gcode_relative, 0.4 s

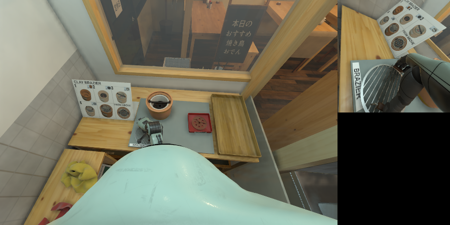R 495 120 47, 0 0 -100, 85 52 0, 115, tips 20 -35 134, 28 134 144, 6 131 147, -16 129 144. Camera 101 -7 876, 55 -6 -84, -10 -99 0

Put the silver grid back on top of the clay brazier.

M100 (thumb) 0.3 17.6 9.4
M100 (index) -0.1 -13.1 5.1
M100 (middle) 0.0 -2.6 0.0
M100 (ring) 0.0 2.5 -1.3
